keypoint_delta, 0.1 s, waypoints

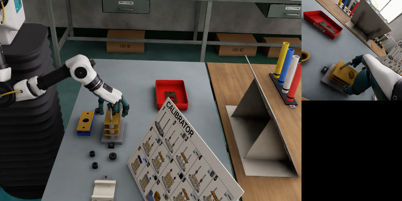R -127 780 1000, 0 100 -3, 100 0 -3, 69, tips 15 4 124, 24 89 126, 6 89 126, -10 41 66, -21 39 60. Base. Camera 1683, 2 58 81, 100 -3 0

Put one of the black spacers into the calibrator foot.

R501461498495499501504500501t500499500i500500500m500500500r500500499l500500500 B500500500
